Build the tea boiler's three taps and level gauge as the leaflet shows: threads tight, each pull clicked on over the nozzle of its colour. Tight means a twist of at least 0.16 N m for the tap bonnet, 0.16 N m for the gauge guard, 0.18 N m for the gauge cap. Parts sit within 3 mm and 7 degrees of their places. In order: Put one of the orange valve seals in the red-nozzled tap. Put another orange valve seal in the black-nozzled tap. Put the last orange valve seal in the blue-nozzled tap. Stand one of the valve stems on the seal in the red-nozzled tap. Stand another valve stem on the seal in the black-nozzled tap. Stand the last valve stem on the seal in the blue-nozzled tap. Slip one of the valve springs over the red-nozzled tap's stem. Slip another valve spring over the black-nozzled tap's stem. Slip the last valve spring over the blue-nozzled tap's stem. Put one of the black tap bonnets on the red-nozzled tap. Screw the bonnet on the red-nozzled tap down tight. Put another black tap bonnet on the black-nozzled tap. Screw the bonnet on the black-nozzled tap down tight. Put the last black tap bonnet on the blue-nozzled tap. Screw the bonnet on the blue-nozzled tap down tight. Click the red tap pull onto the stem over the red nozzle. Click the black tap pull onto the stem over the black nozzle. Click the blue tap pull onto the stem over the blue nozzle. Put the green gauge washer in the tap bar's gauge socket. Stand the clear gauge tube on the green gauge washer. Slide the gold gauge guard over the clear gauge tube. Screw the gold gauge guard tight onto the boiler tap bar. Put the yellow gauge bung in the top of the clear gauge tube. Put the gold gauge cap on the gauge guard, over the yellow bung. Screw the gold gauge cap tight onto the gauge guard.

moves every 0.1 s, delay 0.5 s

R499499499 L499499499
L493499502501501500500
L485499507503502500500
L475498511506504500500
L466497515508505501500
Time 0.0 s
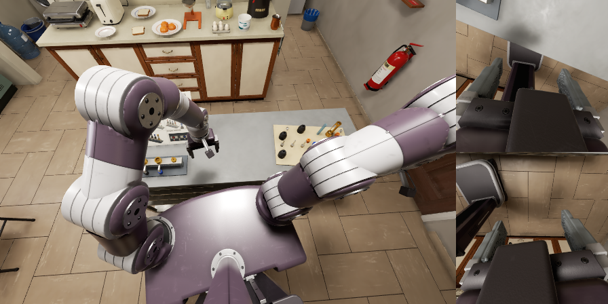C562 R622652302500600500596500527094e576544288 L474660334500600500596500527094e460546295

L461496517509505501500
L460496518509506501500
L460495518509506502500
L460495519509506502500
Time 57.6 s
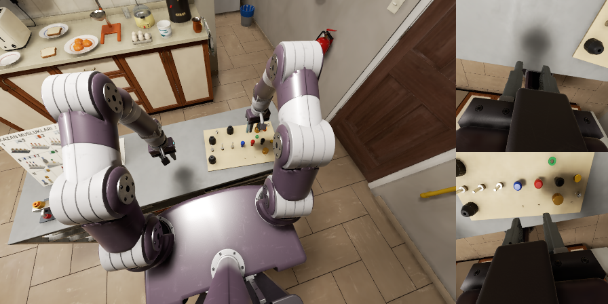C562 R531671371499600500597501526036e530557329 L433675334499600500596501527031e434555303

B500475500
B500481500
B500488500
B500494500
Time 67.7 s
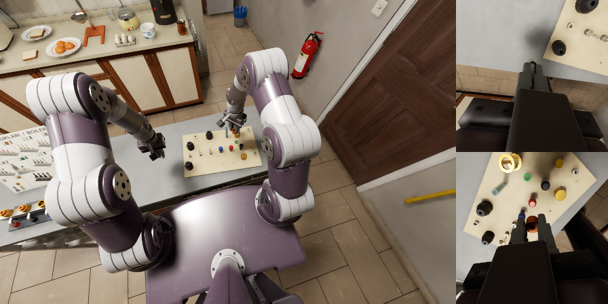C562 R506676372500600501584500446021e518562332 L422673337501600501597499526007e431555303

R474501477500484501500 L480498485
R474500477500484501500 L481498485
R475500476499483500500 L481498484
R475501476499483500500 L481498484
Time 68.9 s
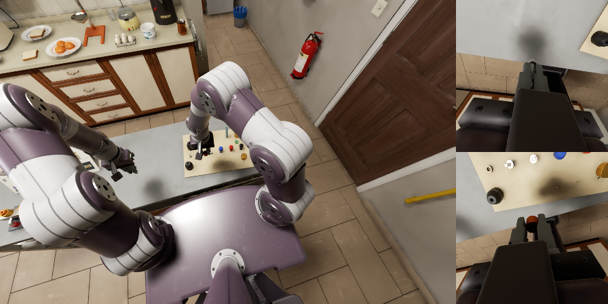C562 R472678342501600501598499520021e497561316 L396671317501600500597499526007e415552291

hold
hold
R502499499 L502498499
R503499499 L503498499
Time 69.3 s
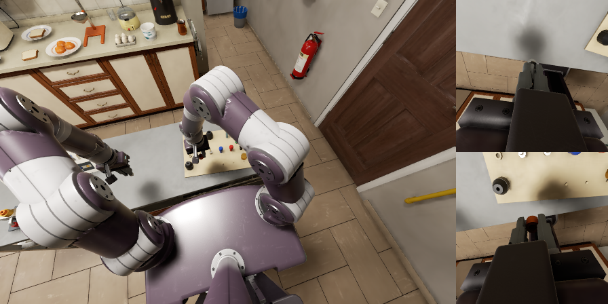C562 R468678339500600500596499527021e495561314 L393671315501600500596499526007e413552290

hold
L502499500
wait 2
B500501500
B500505500
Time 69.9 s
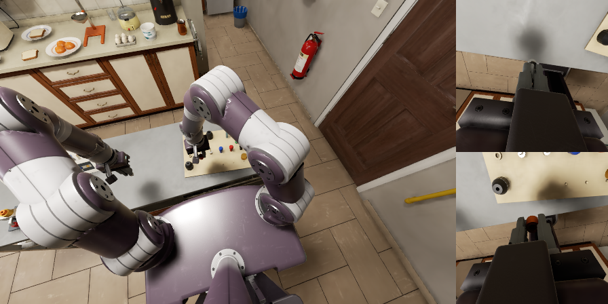C562 R468678338500600500596500527021e495561314 L393671315501600500596499526007e414552290

B500511500
B500517500
B500523500
B499528500
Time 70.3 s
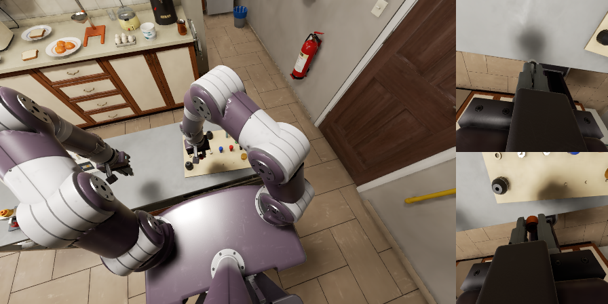C562 R468678338500600500596500527021e495561314 L393671315501600500596499526007e414552290

B499533500
B500539500
B500544500
B499547500
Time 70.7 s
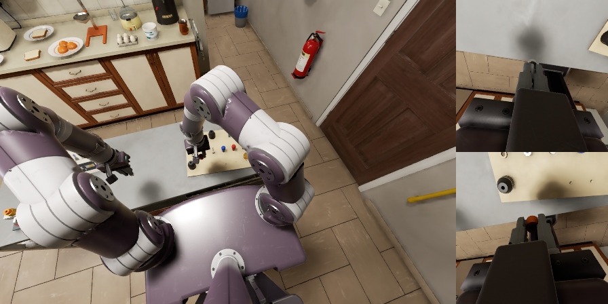C562 R468678338500600500596500527021e495561314 L393671315500600500596500526007e414552290

B499552500
B500556500
B500559500
B499561500
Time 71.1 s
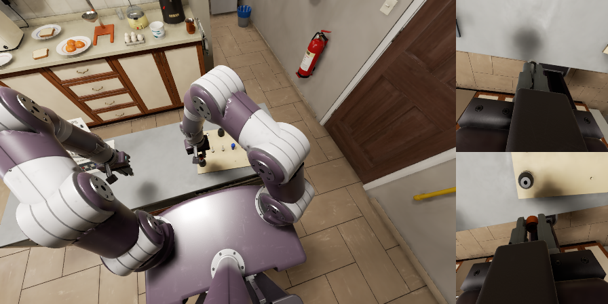C562 R468678338500600500596500527021e496561314 L393671315500600500596500526007e415552291

B499564499
B499567499
B499568500
B499569500
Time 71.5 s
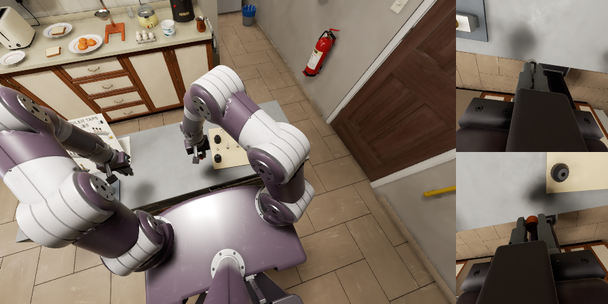C562 R468678338500600500596500527021e497561315 L393671315500600500596499526007e416552291

B499569500
B499569500
B499569500
B499569500
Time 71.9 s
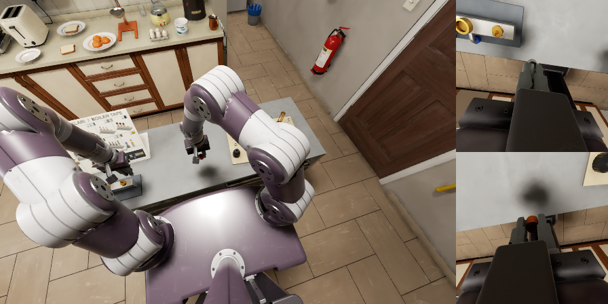C562 R468678338500600500596500527021e498561315 L393671315501600500596499526007e417552291

B500567500
B500565500
B499562500
B499559500
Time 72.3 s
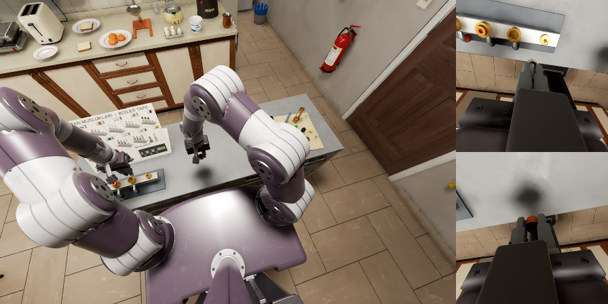C562 R468678338500600500596499527021e498561315 L393671315501600500596499526007e417552291

B499556500
B500552500
B500548499
B499543500
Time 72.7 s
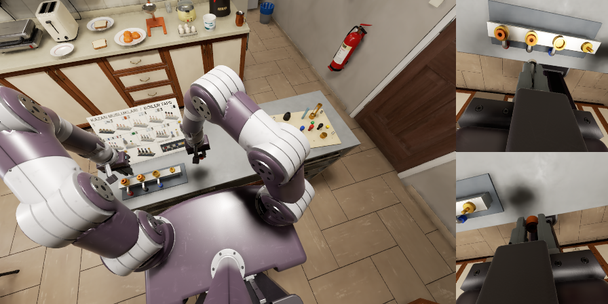C562 R468678339501600500596499527021e499561315 L394671316501600500596499526007e418552291

B499539500
B500534500
B500529500
B500523500
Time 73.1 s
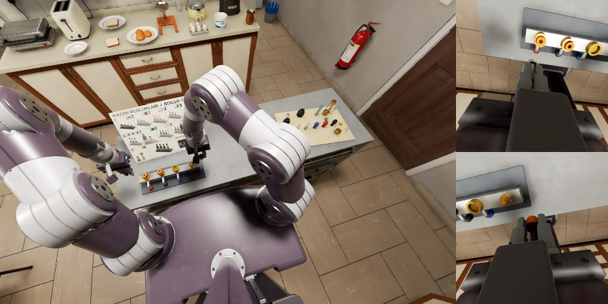C562 R468678339501600500596499527021e498561315 L394671316501600500596499526007e417552291

B500518500
B500512500
B499506500
hold
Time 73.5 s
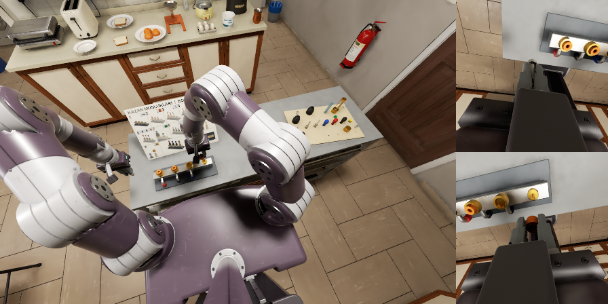C562 R469678339501600500596499527021e497561315 L394671316501600500597499526007e416552291

hold
hold
hold
hold
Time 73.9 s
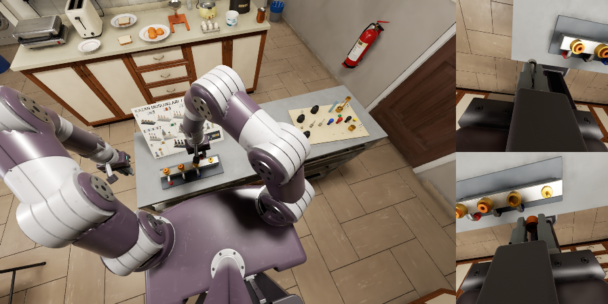C562 R469678339501600500596499527021e496561314 L394671316501600500597499526007e415552290

hold
hold
hold
hold
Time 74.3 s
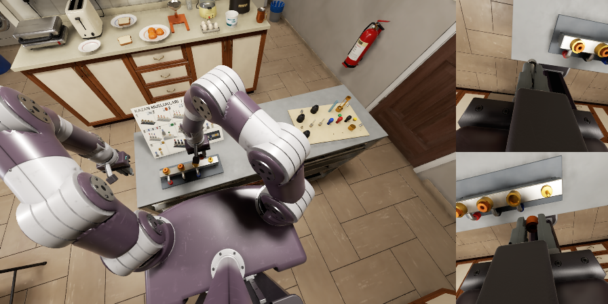C562 R468678338500600500596500527021e494561314 L393671315501600500596499526007e413552290

R501500499
R497503500
R493508500
R489513501
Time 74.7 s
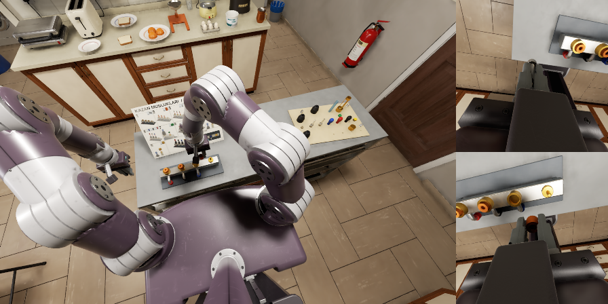C562 R468678338500600500596499527021e495561314 L393671315501600500596499526007e414552290

R486515502
R485516501500500501500
R486516501
R489517501
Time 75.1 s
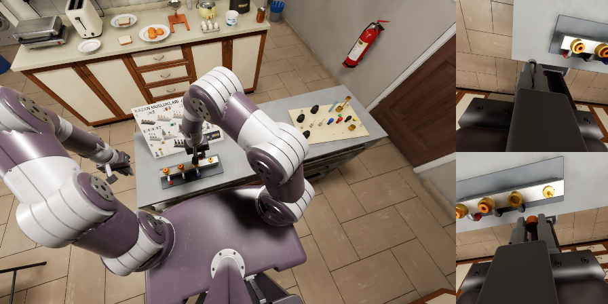C562 R467679339501600500596499527021e494562314 L393671315501600500596499526007e414552290

R493518500
R497516499
R500511499
R501505500
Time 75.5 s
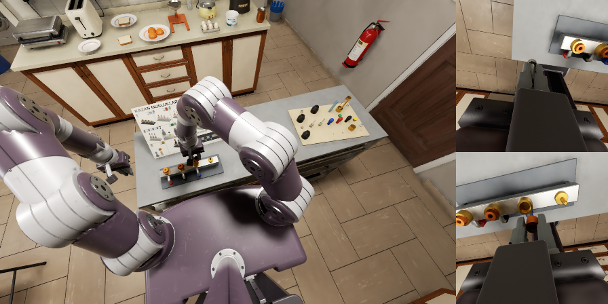C562 R460686339501600500596499527021e489569316 L393671315501600500596499526007e414552290

hold
hold
hold
hold
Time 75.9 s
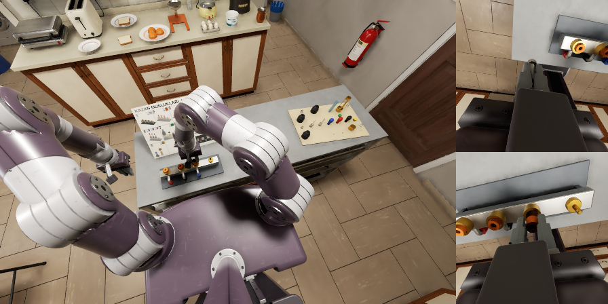C562 R457694340500600500596500527021e485576317 L393671315501600500596499526007e414552290

R501500498
hold
R502501499
R502502499
R501502500
R501502500
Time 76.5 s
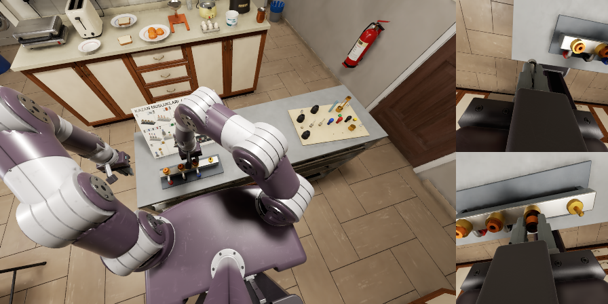C562 R457695340500600500596500527021e485577318 L393671315501600500596499526007e414552290

R501503500
R501503499
R501502499
R501503499
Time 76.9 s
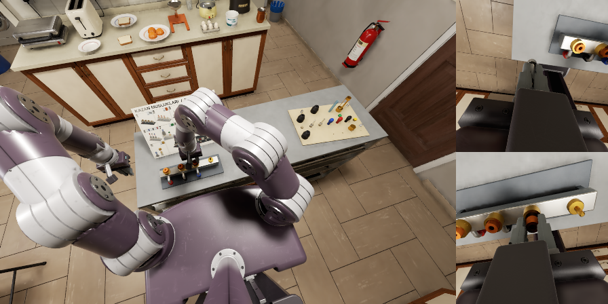C562 R458696339500600500596500527021e484578318 L393671315501600500596499526007e414552290

R501499499
hold
hold
hold
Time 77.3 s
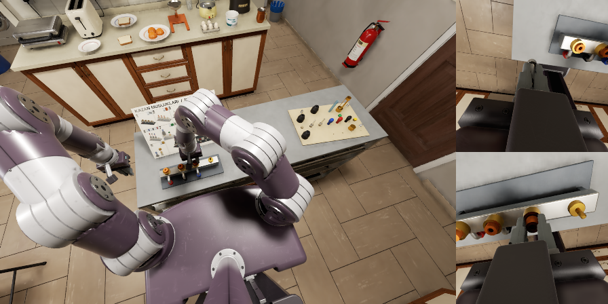C562 R457697340500600500596500527021e484579318 L393671315501600500596499526007e414552290

hold
hold
R501500499
R501501499
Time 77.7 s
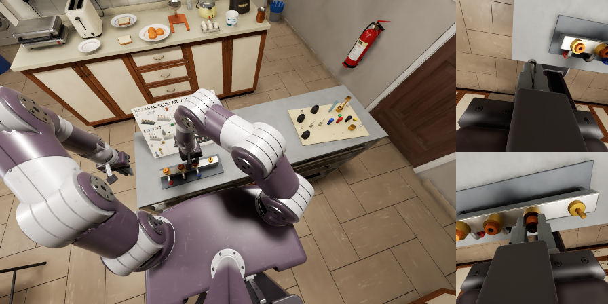C562 R457697340500600500596500527021e484579318 L393671315501600500596499526007e414552290

R501502499
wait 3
R501503499
hold
R501502499
hold
R502502499
hold
hold
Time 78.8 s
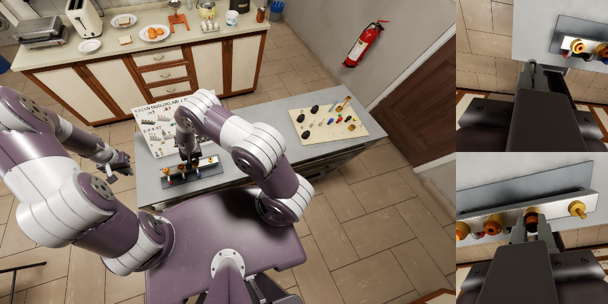C562 R457697340500600500596500527021e484579318 L393671316501600500596499526007e413552290

R502502499
hold
R502503499
hold
R501501499
R501501499
R501502499
R501502499
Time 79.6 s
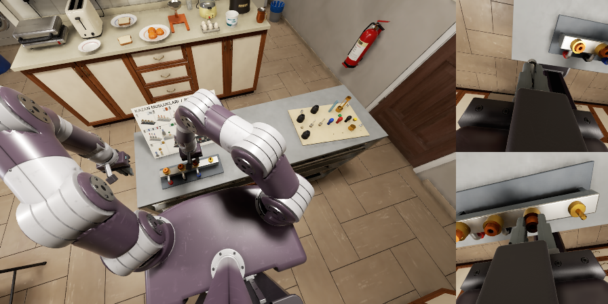C562 R457698340500600500596500527021e484579318 L393671315501600500596499526007e414552290

R501502499
R501503499
hold
R502504499
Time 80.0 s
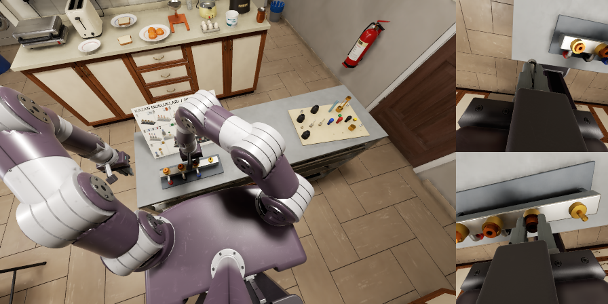C562 R457699340500600500596500527021e484580319 L393671315501600500596499526007e414552290

hold
R502504499499500500500
R502503499
hold
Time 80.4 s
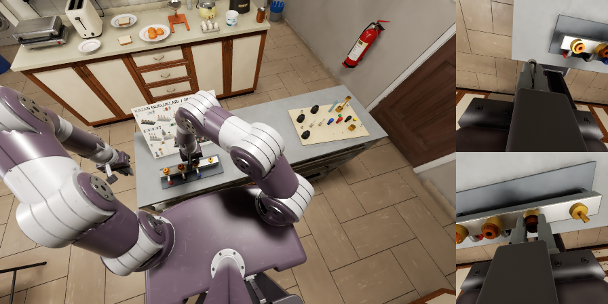C562 R457699340500600500596500527021e483581319 L393671315501600500596499526007e414552290

hold
hold
R502502499
hold
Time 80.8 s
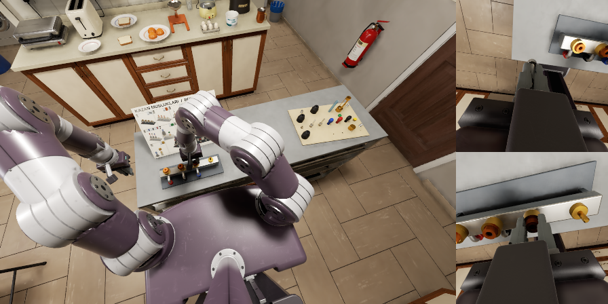C562 R457699340500600499596500527021e483581319 L393671316501600500596499526007e413552291

hold
R501499499
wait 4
R501499499500500500515
R501499499500500500513
hold
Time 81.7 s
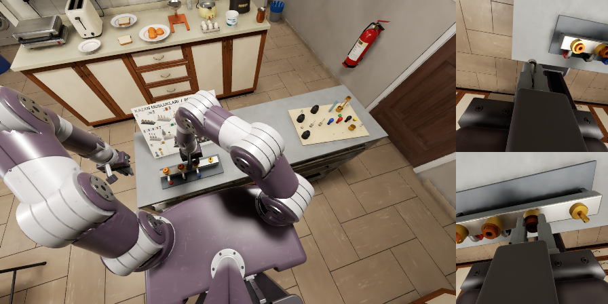C562 R457699340500600499596500527021e484581319 L393671315501600500596499526007e414552290

hold
hold
R502495500
R502487500
R503478500501500500505 L505501501
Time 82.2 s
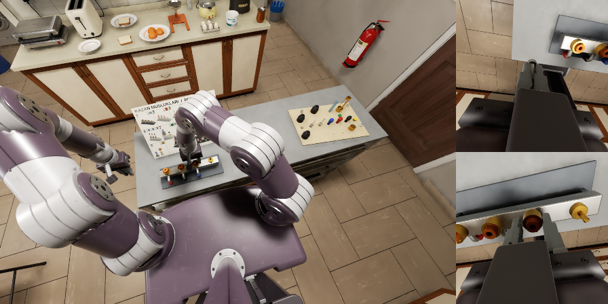C562 R457699340500600499596500527034e484581319 L393671315501600500596499526007e414552290

R505471499 L511503503
R510470499500500500495 L518506506
R517473500 L524509510
R522476501500500500500 L527511512
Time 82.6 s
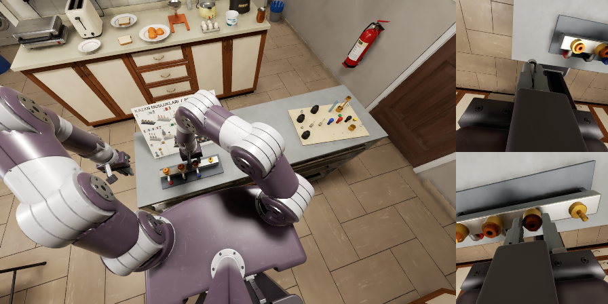C562 R458698340500600499596500527034e484580319 L393671315501600500596499526007e414552290

R524476501500500500497 L527511512
R525477502 L527511511500499500500
R525477502 L527511510
R522480501 L527512510
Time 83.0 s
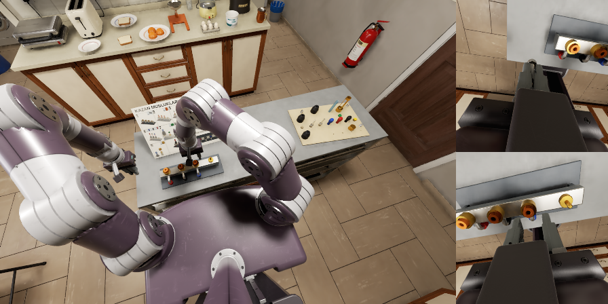C562 R460686340500600500596500527034e488571317 L399673318501600500596500526007e416553293

R517485501 L527511511501500500500
R510492501 L523509510
R504497500500500499503 L517507507
R501499499 L510504504
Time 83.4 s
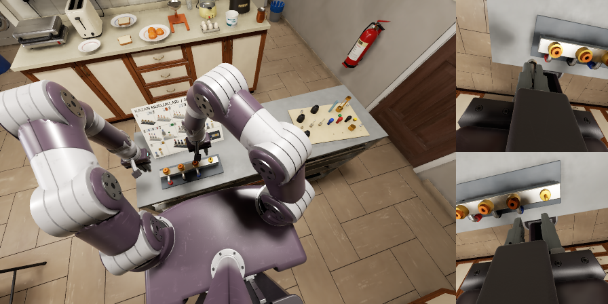C562 R470676341499600500596501527031e496560315 L410679323500600499596500527007e421556299

hold
R501499499500500500496 L501499499
R501499499
hold
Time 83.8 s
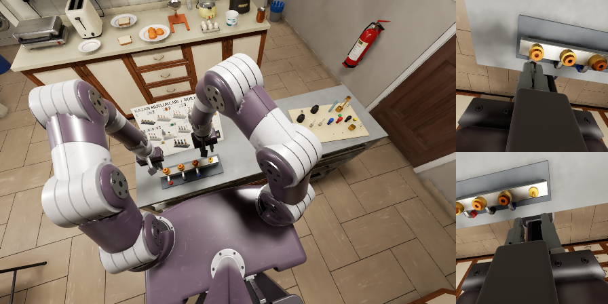C562 R476671342499600500596500527031e502555313 L420684328500600500596501527007e427560305

hold
hold
hold
hold
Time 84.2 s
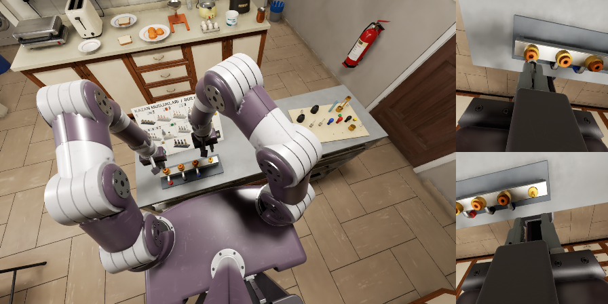C562 R476670341500600500596500527030e502555313 L422684328500600500596500527007e429561306

L499500499
L499501500
L500502500
L501502499
L501503499
L501503499
L501503499
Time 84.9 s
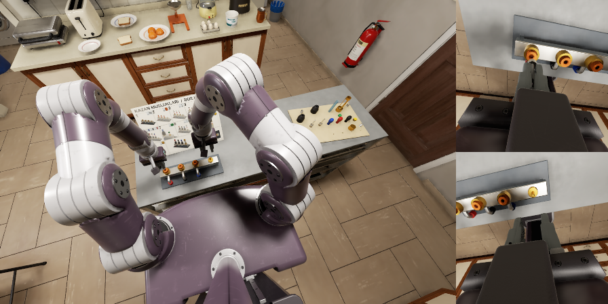C562 R476670341500600500596500527030e502555313 L421685328500600500596500527007e428561306

L500503499
L500503500
L501503500
L501503499
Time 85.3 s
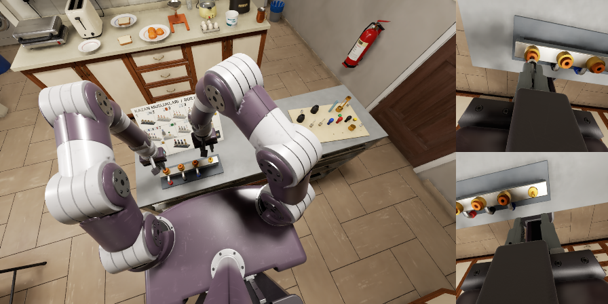C562 R476670341500600500596500527030e502555313 L421686328500600500596500527007e428563307

L501503499
L501503499
L501503499
L501503499
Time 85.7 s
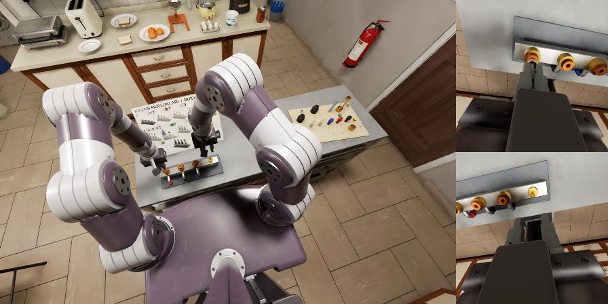C562 R476670341500600500596500527030e502555313 L421688329500600500596500527007e428564308

L500503499
L500503499
L501502499
L501499499
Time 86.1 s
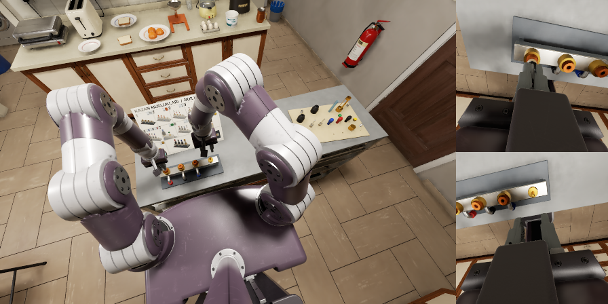C562 R476670341500600500596500527030e502555313 L421690328500600500596500527007e427566309

hold
hold
hold
hold
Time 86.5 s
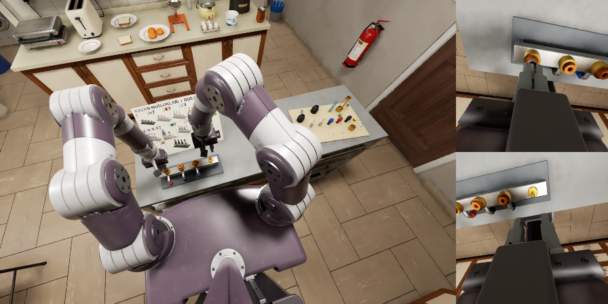C562 R476670341500600500596500527030e502555313 L421691329500600500596500527007e427567310

hold
L501501499
L501503499
L501506499
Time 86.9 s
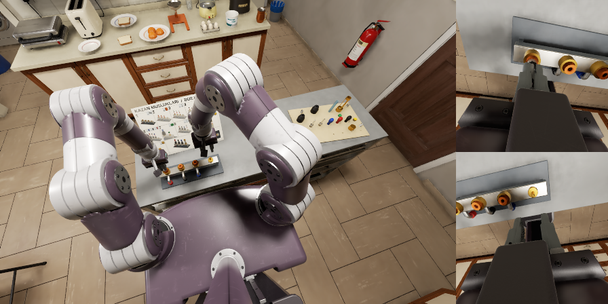C562 R476670341500600500596500527030e502555313 L421691328500600500596500527007e427567310

hold
hold
L500507499
hold
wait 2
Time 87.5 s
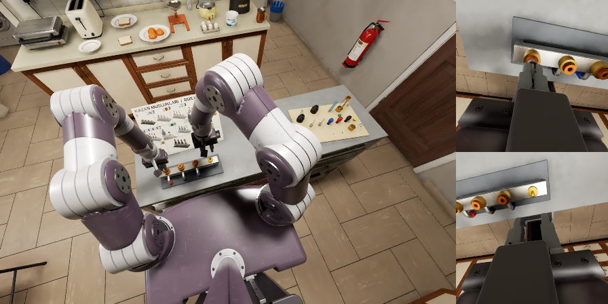C562 R476670342500600500596500527030e501555314 L421691329500600500596500527007e427567310

hold
hold
hold
hold
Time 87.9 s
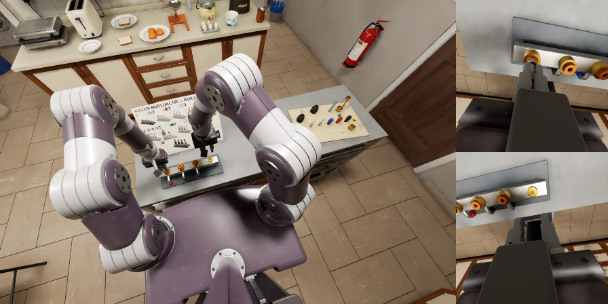C562 R476670342500600500596500527030e501555314 L421691329500600500596500527007e427567310

L501507499
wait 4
L500501499
hold
L501501499
L501500499
L501499499
